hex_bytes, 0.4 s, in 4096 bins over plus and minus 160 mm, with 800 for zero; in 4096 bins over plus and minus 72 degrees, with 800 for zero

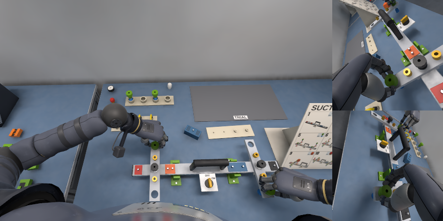R 351 587 62, -1 100 2, -88 -1 47, 23, tips 15 28 124, 24 66 125, 6 68 125, -10 43 56, -22 42 51. L -44 587 224, 0 100 -1, -100 0 -3, 23, tips 15 -27 124, 24 -66 126, 6 -64 125, -10 -43 56, -22 -42 51. Base. Head 6 57. Camera 689, 0 84 55, 100 0 0

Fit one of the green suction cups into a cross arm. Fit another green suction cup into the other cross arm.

80A7F687B800800800EB28008008008008008008008008008008008008008008007FE800878800800800E9D800800800800800800800800800800800800800800800800800800800800
